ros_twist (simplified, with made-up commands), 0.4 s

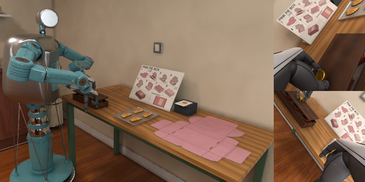R 411 -301 103, 0 0 -100, 58 82 0, 53, tips 15 0 124, 15 93 126, 7 43 74. L 361 97 87, 0 0 -100, -95 -31 0, 10, tips 16 -29 124, 15 -63 125, 7 -45 63. Base. Camera 532 -1520 562, 11 96 -28, 99 -10 4

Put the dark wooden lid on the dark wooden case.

right_twist: {linear: {x: 0.000, y: 0.000, z: 0.000}, angular: {x: 0.00, y: 0.00, z: 0.00}}
right_gripper: {position: 0.053}
right_thumb: {thumb_x: 0.000, thumb_y: 0.000, thumb_z: 0.000}
right_index: {index_x: 0.000, index_y: 0.000, index_z: 0.000}
right_middle: {middle_x: 0.000, middle_y: 0.000, middle_z: 0.000}
left_twist: {linear: {x: -0.005, y: -0.010, z: 0.000}, angular: {x: 0.00, y: 0.00, z: 0.00}}
left_gripper: {position: 0.000}
left_thumb: {thumb_x: 0.000, thumb_y: 0.000, thumb_z: 0.000}
left_index: {index_x: 0.000, index_y: 0.000, index_z: 0.000}
left_middle: {middle_x: 0.000, middle_y: 0.000, middle_z: 0.000}
cmd_vel: {linear: {x: 0.000, y: 0.000}, angular: {z: 0.000}}
